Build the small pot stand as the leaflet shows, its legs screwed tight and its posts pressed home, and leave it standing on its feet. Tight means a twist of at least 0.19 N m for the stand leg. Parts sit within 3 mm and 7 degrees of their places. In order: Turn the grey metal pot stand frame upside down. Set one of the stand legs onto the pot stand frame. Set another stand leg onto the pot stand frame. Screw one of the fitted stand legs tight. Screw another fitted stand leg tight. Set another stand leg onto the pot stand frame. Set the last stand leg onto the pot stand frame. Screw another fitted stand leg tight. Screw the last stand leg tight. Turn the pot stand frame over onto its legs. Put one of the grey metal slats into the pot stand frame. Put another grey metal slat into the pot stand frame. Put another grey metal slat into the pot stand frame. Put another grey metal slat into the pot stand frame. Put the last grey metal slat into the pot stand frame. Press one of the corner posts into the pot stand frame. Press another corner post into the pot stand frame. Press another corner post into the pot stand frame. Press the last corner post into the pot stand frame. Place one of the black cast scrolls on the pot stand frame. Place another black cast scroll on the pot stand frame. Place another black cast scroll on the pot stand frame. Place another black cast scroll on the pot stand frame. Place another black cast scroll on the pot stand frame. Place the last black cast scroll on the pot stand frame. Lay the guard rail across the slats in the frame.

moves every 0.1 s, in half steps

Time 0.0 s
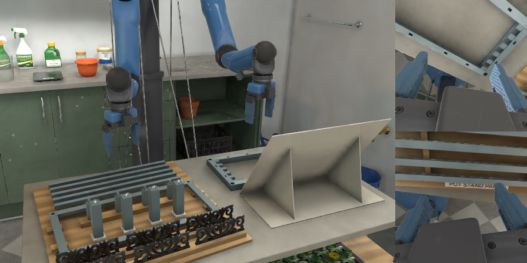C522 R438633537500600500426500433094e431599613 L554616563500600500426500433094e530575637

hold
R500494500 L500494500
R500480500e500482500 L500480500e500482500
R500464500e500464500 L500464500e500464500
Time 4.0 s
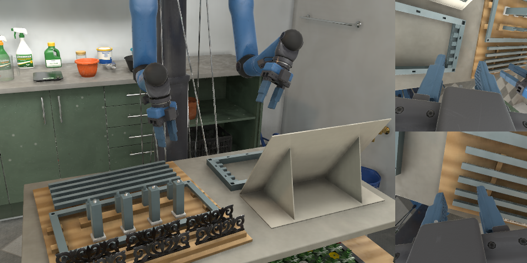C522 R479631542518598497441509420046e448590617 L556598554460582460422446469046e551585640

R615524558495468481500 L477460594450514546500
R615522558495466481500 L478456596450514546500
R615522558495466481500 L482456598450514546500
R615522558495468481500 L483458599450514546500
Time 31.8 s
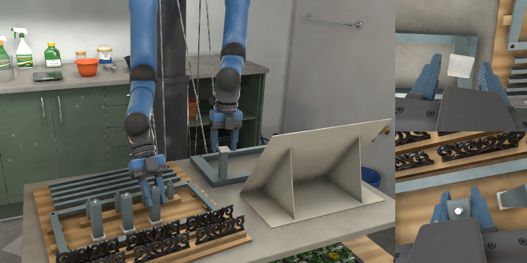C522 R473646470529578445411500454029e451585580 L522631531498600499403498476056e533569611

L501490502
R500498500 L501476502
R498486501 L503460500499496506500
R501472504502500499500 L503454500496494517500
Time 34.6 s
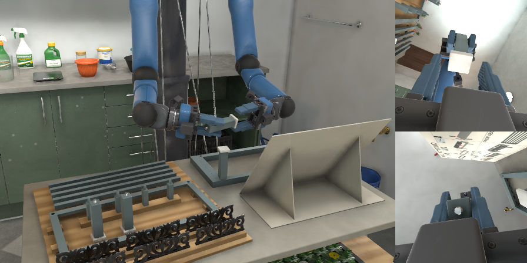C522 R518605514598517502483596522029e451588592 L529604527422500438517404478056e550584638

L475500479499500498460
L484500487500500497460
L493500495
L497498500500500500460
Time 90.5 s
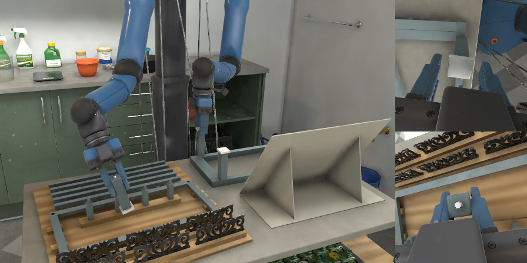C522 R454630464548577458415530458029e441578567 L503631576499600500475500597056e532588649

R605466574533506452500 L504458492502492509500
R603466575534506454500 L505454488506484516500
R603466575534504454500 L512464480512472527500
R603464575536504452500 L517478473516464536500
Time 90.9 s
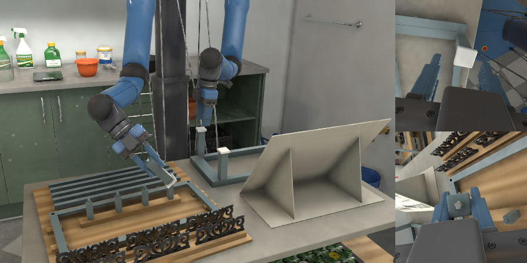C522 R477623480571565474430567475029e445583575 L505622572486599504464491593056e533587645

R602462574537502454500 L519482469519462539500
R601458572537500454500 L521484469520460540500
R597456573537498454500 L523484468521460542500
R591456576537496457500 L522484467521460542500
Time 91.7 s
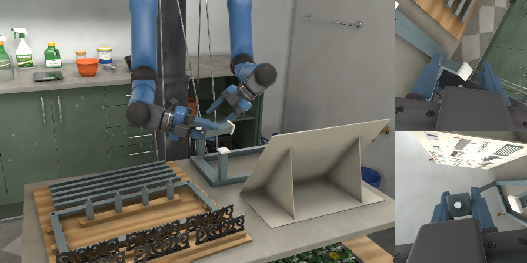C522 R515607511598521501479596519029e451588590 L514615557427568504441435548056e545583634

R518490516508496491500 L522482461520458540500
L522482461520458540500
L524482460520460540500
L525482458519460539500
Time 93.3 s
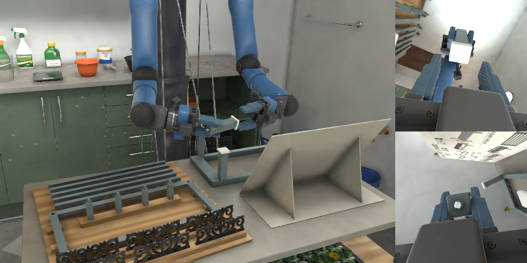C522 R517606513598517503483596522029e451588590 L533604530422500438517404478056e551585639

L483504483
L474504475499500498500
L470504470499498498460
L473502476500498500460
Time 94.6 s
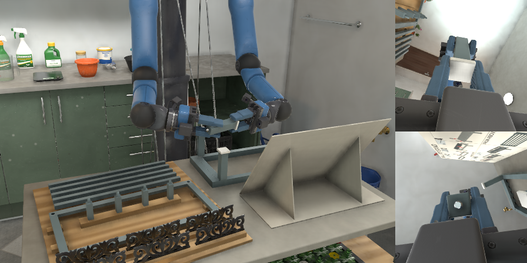C522 R517606513598517503482596521029e451588590 L526605523422499437518404479033e550582633

hold
R501498502
R500498503
R497498505
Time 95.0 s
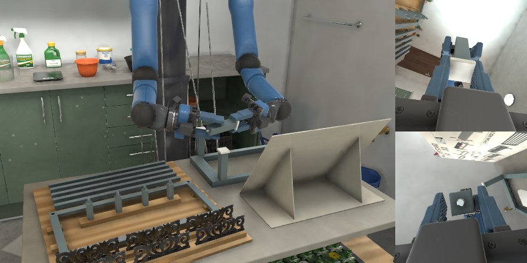C522 R517605513598517503483596521048e451588590 L526605523422500437517404479033e550582633

R488494517
R478490533497498500500
R473492558492492499500
R478498583483482501508 L500498503
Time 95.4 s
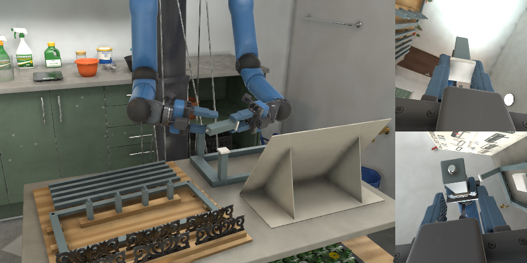C522 R513604523598518506482597516048e450589597 L526605522422500437517404479033e550582633

R488508598471470503500 L507500512506498498500
R498518605461460503500 L519506526513494494500
R504524603456456503500 L535512546521488488500
R503526596456456503500 L551518565531484485500
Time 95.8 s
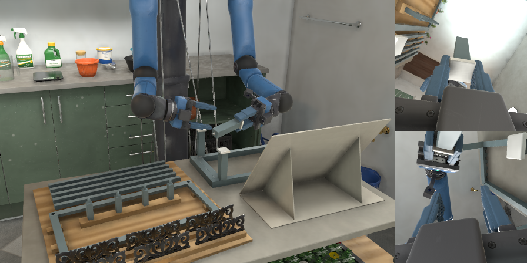C522 R512608545593525528479596481056e449590607 L532608530427515433512406467033e549586642

R499524587454456504500 L562522579539482481500
R494522578451458504500 L570526588545480479500
R493520568451458504500 L573528595546478478500
R495520556453458503500 L574530600548478476500
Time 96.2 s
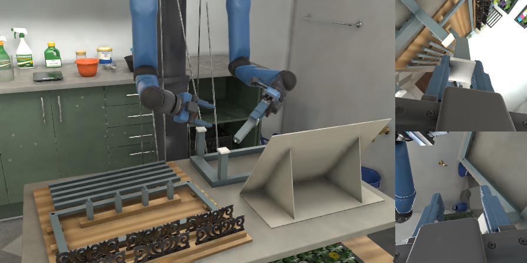C522 R511613561580541544489581442056e449590614 L547613551443549433505422438033e545590659

R493520548453458503500 L574530600551478477500
R491518539453458505500 L575526601551478477500
R490516532454458504500 L575524604549478475500
R492516528454458504500 L573524608551478474500
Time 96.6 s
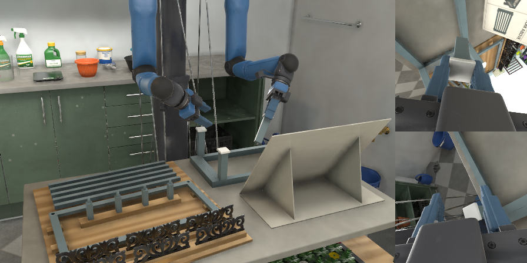C522 R509617570563560548511555417056e447590617 L564619574466580450506449414033e541590667

R491516520453458503500 L575524610552478475500
R490514516456456503500 L576526611551476477500
R492510512457456502500 L576524608551478477500
R494508508457454502500 L572522604551480477500
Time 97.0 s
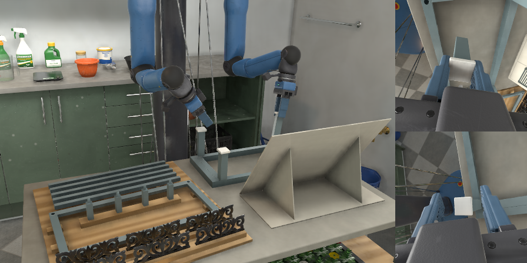C522 R508620573547577543540524412056e446590618 L581624598489597481517483403033e539590669

R494508505458454503500 L560522585540482480500
R495508504461454503500 L544524563531488485500
R494506502461452503500 L526522538519494492500
R493504501461450503500 L511516517509498495500
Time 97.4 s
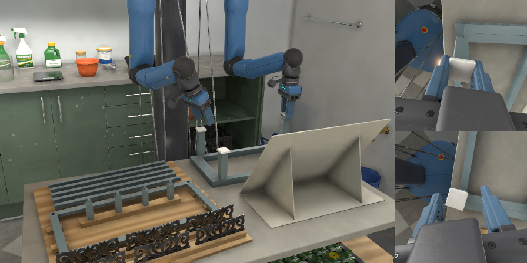C522 R506622574530590531570501429056e444590618 L589629610499600499525500403033e539590669

R494502502464448504500 L504508505
R494504502468446505500 L500502500
R494504502471446506500
R496504501472446507500
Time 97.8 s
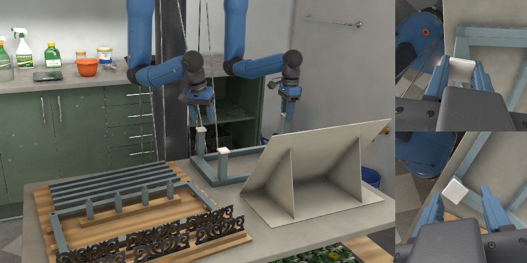C522 R505622574516597517593491465056e442590618 L590630611500600500524500403033e539590670

R495506504475444508500
R494506505479442509500
R494506505480444511500
R495506507482450510500
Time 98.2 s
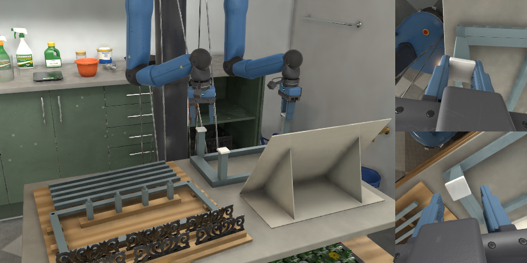C522 R504624575504600505600496509056e440590617 L590630610500600500524500403033e539590670

R497504505488462507500
R497502503492476506500
R498500501497488503500
hold
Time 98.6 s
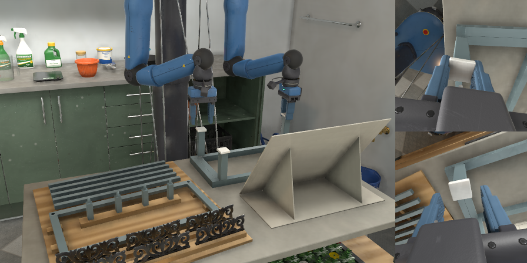C522 R504624576500600500597500525056e439589617 L590630610500600500524500403033e539590670

R500500500500500500500
hold
hold
R497508500 L494502499
R497518500 L492504499
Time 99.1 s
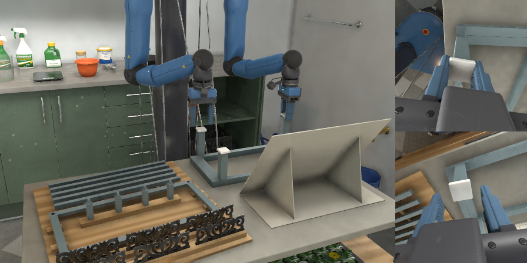C522 R503626576500600500597500525056e439589617 L589630610500600500524500403033e539590670

R496530498 L489506499500498500500
R497536497500500500460 L487508497
R497530500500500500460 L492508499
R498518501500500500460 L497506500
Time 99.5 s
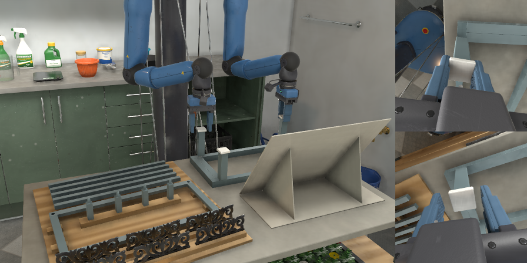C522 R503633576500600500597500525053e438589618 L587632610500600500525500403033e538590671

R500508500 L500504500
R500502500500502500460 L500504500
R497500500500502500466 L500504500
R498500501500500500500 L497504500
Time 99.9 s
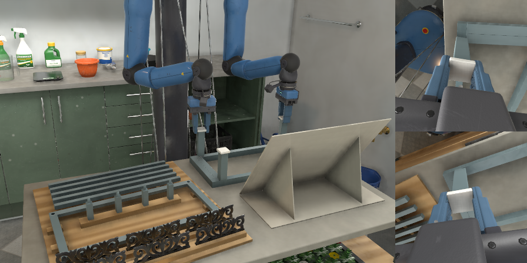C522 R503633576500600500597500524033e437589619 L587633610500600500525500403033e538590671

L497506500
L500508500
R500502500 L500508500
L500510500498508501500
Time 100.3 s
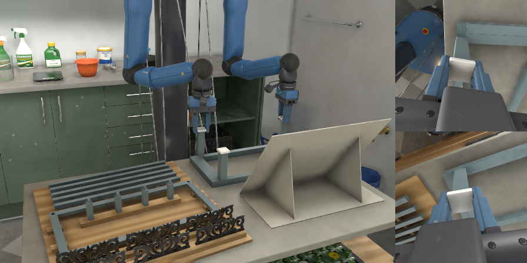C522 R503633576500600500597500525033e438589618 L587633610501600501524500403033e538590671

R497502500 L500510500498544501500
L500510500500582503500
L500510500501600502500
L499510498500604500500
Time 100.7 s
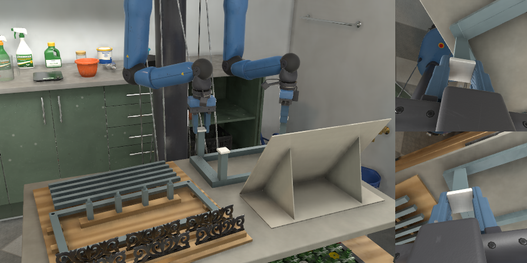C522 R503633576500600500597500525033e438589618 L587633610500600501464501407033e538590671

L499510498498602501500
L500510500498602501500
L500510500498604501500
L497510500500598500500
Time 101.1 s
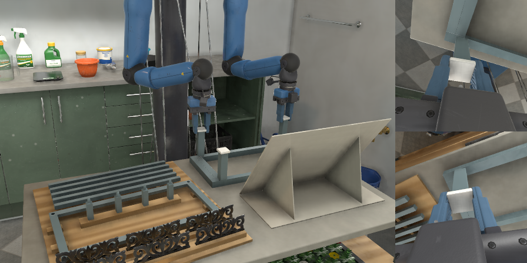C522 R503633576500600500597500525033e438589618 L587633610500600501409501458033e538590671

L497506500500560500500
L499502498498520501500
L499498498
L499496498
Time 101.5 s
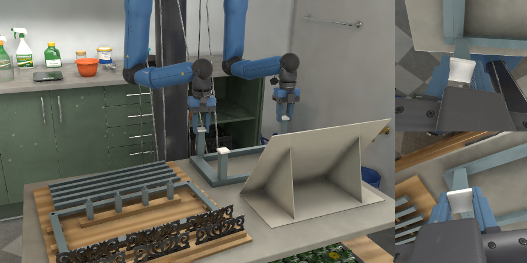C522 R503633576500600500597500525033e437589619 L587633610500600500403500475033e538590671

L498496501
hold
hold
hold
L499494498
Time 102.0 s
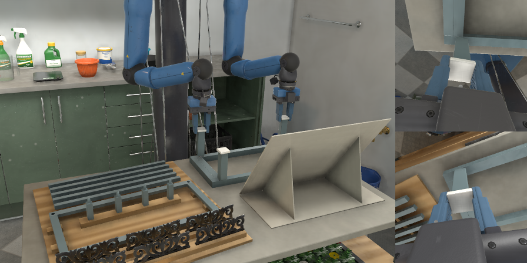C522 R503633576500600500597500525033e437589619 L587632610500600500403500475033e538590672

L499492498
L500494500
hold
hold
hold
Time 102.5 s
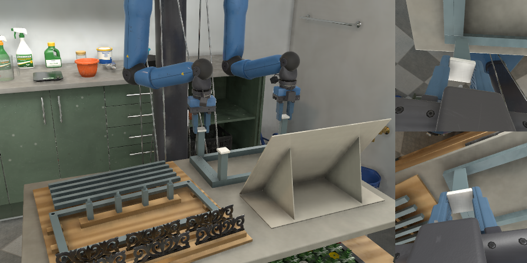C522 R503633576500600500597500525033e437589619 L587632610500600500403500475033e538590671

L500498500500482500500
L500496500500460500500
L502496499500442500500
L504496499500428500500
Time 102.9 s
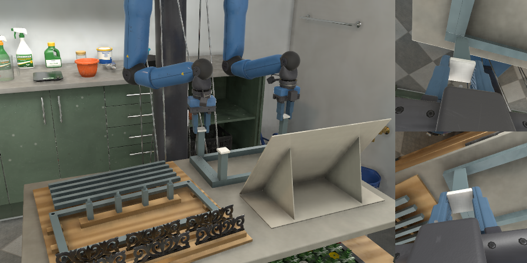C522 R503633576500600500597500525033e437589619 L587631610500600500411500455033e538590671

L506496501500422500500
L504494502500422500500
L504496502500422500500
L506496501500422500500
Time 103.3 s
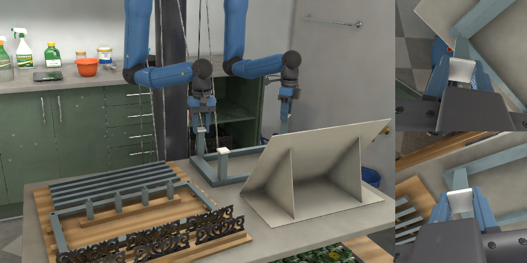C522 R503633576500600500597500525033e437589619 L588630610500600500451500413033e539590670

L506496501500422500500
L503496500500424500500
L502496499500436500500
L502496499500452500500
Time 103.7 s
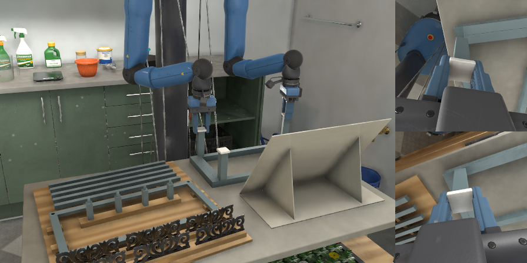C522 R503633576500600500597500525033e437589619 L590630610500600500513500401033e539590670

L500498500500474500500
hold
hold
hold
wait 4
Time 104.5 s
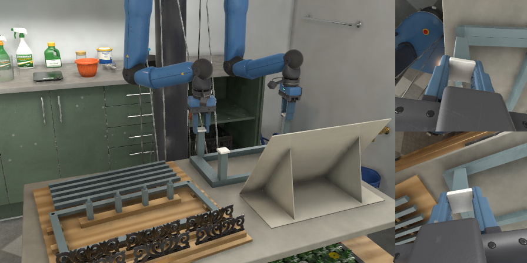C522 R503633576500600500597500525033e437589619 L590630611500600500524500403033e539590670

L493500498
L490504498500498500500
L487506497
L485506497
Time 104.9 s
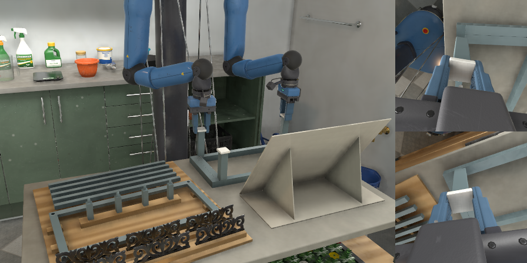C522 R503633576500600500597500525033e437589619 L588631610500600500525500403033e539590670

L489506496500500497500
L495506497
L497504500
L498504501
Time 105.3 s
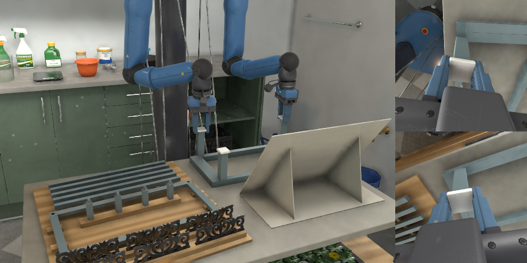C522 R503633576500600500597500525033e437589619 L586632610501600500525500403033e538590671

L500504500
L502504499
L502504499
L499506498
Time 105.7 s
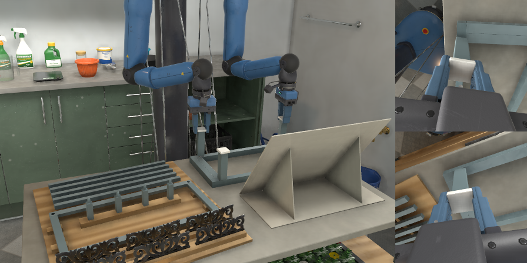C522 R503633576500600500597500525033e437589619 L587633610500600501525500403033e538590671

hold
L499502498
hold
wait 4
L499502498500506500500
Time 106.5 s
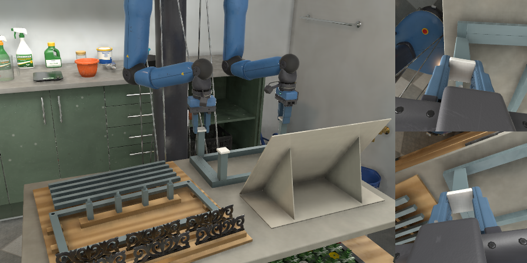C522 R503633575500600500597500525033e437589618 L587634610501600500524500403033e538590671

L499502498500544500500
L497502500500582500500
L497500500500600500500
L497500500500604500500
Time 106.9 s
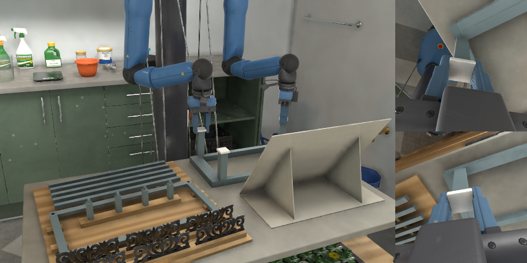C522 R503633575500600500597500525033e437589619 L587634610501600500474500404033e538590672

L497500500500602500500
L497500500500602500500
L497500500500604500500
L498500501500596500500
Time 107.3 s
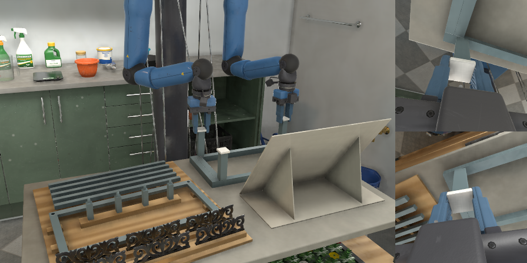C522 R503633575500600500597500525033e437589619 L587634609501600499409500459033e538590672

L498496501500558500500
L498492501500520500500
L498490501
L500486500
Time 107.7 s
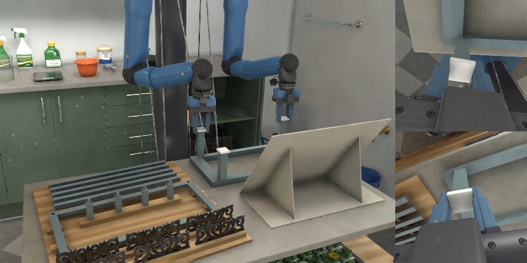C522 R503633575500600501597500525033e437589619 L586633610501600499403500475033e537590672

hold
L500490500
hold
hold
R500502500500546503500 L500492500500542503500
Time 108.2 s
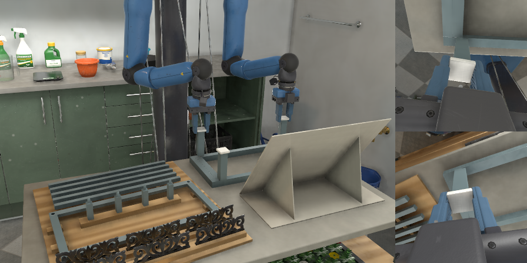C522 R503633575500600501598499520033e437589619 L586633609501600500402501480033e537590672

R500502500500594503500 L500492500501584502500
R498502501500608503500 L501494502500598500500
R498502501500610503500 L501494502500600500500
R498502501500610503500 L500494500500600500500
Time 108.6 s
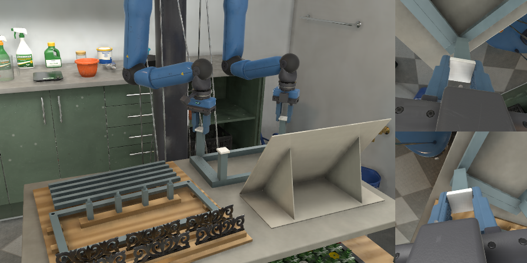C522 R503633575501600500581500442033e437589619 L586633609500600500415500552033e538590672

R500502500501610502500 L500494500500598500500
R498502501500610500500 L500494500500600500500
R498502501500610500500 L500494500500600500500
R500502500501610502500 L500496500500600500500
